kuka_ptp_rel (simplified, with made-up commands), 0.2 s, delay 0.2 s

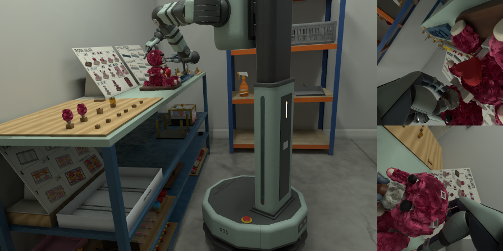R joints 105 -2 35 36 1 -47 -81, 687 0 965, 24 -4 -97, 18 98 1, 61, tips 12 -10 103, 13 89 104, 5 37 62, -8 34 55. L joints 97 -2 40 98 -22 90 -151, 574 -24 944, 87 49 1, -49 87 -1, 14, tips 13 -25 105, 20 -52 105, 5 -53 105, -8 -35 50. Torso joints 712. Base. Camera -654 1120 1026, 66 -69 -28, -73 -68 -7

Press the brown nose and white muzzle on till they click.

R: GRIP(61.1)
L: PTP_REL {A1 0.02, A2 -0.19, A3 0.09, A4 0.33, A5 0.07, A6 0.47, A7 0.01}
L: GRIP(0.0)
L: SET_thumb({thumb_x 0.4, thumb_y -1.1, thumb_z 0.6})
L: SET_ring({ring_x 0.0, ring_y -1.0, ring_z -1.6})
